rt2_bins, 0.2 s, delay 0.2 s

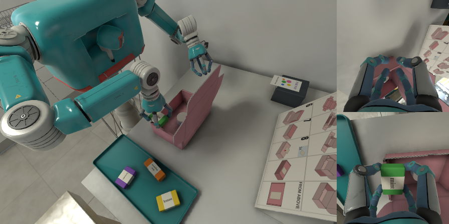R 411 -91 113, 0 3 -100, 76 65 2, 62, tips 0 -38 123, 38 0 123, 0 38 123, -38 0 123. L 444 228 135, 55 -20 -81, 65 72 26, 26, tips 0 20 123, 20 0 123, 0 -20 123, -20 0 123. Base. Camera 720 -349 605, -45 47 -76, 80 59 -11

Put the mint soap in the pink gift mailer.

0 135 153 128 129 129 131 159 128 128 128 128 128 128 128 128 128 128 128 128 128 128 128 128 128 128 202 128 128 128 128 128 128 128 128 128 128 128 128 128 128 128
